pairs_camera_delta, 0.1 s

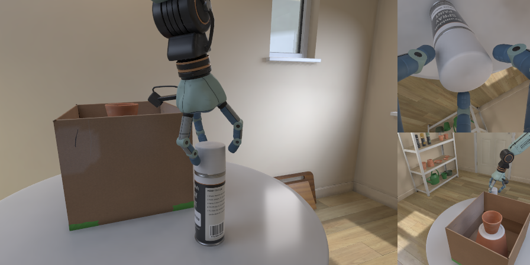R 24 30 487, 20 89 41, 65 -43 62, 73, tips 0 -44 147, 39 22 147, -38 22 146. Camera 337, 0 -98 -21

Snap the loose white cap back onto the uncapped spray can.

position x=-1 y=-22 z=-6 rotation rx=-0.1 ry=+0.0 rz=+0.1 grip=+46 thumb thumb_x=+0 thumb_y=-23 thumb_z=+0 index index_x=+20 index_y=+12 index_z=+0 middle middle_x=-21 middle_y=+13 middle_z=+0
